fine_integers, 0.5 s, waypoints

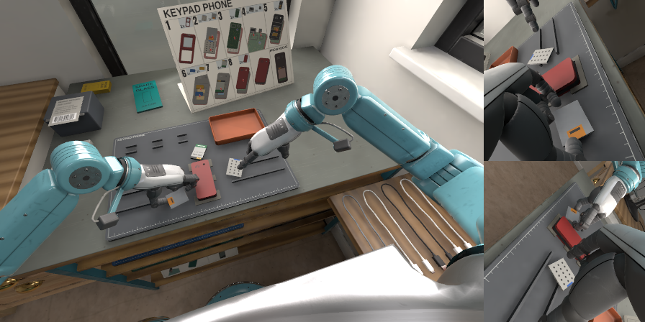R 408 -152 71, 18 0 -98, 0 100 0, 72, tips 15 -12 123, 16 106 124, 6 43 74. L 402 73 13, -1 -1 -100, -27 96 0, 30, tips 16 -16 107, 16 -78 108, 6 -44 74. Base. Camera 143 -20 479, 56 -16 -81, -28 -96 0
40838,-15202,7120,-52,29590,-51,7179,1513,-1232,12298,1550,10552,12379,617,4341,7433,40150,7283,1287,4305,-30989,74,2979,1593,-1599,10705,1595,-7797,10757,617,-4359,7396,0,0,0

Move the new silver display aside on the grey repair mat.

40845,-15206,7116,-53,29590,-51,7160,1500,-1198,12309,1540,10566,12395,598,4316,7495,40159,7273,1265,4305,-30988,50,1021,1655,-2091,10548,1659,-7390,10673,615,-4358,7384,0,-1,0
